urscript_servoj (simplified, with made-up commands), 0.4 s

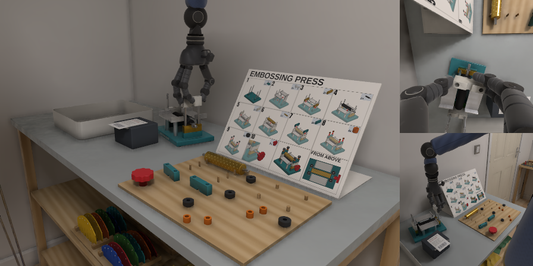R joints 86 21 -110 87 -69 -2 -25, 793 -53 165, -2 0 -100, -100 -2 2, 50, tips 0 -37 176, 15 22 175, -15 48 179. Torso joints 921. Base. Camera 107 -975 389, 58 76 -29, 79 -61 0
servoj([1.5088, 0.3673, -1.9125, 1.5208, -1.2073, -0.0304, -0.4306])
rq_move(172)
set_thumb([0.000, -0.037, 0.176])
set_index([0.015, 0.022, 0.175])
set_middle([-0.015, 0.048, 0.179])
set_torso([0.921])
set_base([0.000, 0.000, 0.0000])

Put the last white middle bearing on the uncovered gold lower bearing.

servoj([1.5036, 0.3665, -1.9141, 1.5158, -1.2031, -0.0334, -0.4347])
rq_move(198)
set_thumb([0.000, -0.020, 0.172])
set_middle([-0.015, 0.017, 0.173])
set_base([0.000, 0.000, -0.0001])
